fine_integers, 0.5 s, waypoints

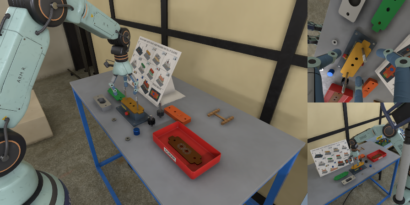R 440 316 124, 0 1 -100, 99 13 0, 87, tips 0 -51 147, 45 26 147, -45 26 147. Base. Camera 201 -495 568, 36 76 -53, 89 -45 -4
44022,31557,12354,-20668,-23505,-129,8740,0,-5141,14665,4488,2608,14685,-4503,2556,14676,0,0,0

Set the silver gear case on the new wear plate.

38041,40125,12916,-20793,-23471,-92,8801,0,-5110,14664,4526,2617,14686,-4538,2568,14676,7,-9,0
